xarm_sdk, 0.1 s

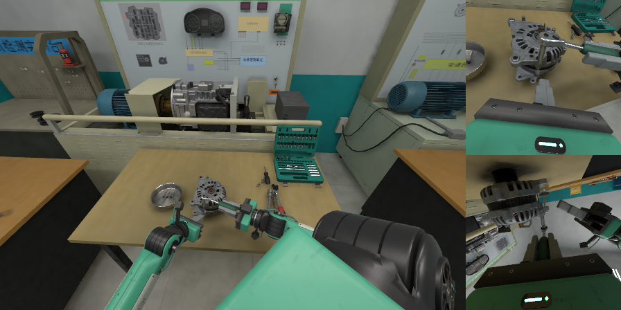R 461 -318 146, 91 41 -1, -41 91 1, 21. L 507 -232 97, 32 -76 -57, -92 -39 0, 0. Camera 117 -60 734, 59 -52 -61, -67 -75 0
right.set_servo_cartesian([461.2, -317.6, 146.4, 147.2, 89.4, 171.6])
right.set_gripper_position(161)
left.set_servo_cartesian([506.8, -231.8, 97.4, 179.9, -55.1, -66.9])
left.set_gripper_position(0)

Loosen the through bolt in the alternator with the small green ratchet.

right.set_servo_cartesian([461.8, -316.4, 146.6, 191.4, 89.6, 214.8])
right.set_gripper_position(0)
left.set_servo_cartesian([506.9, -231.5, 97.6, 180.0, -55.2, -67.1])
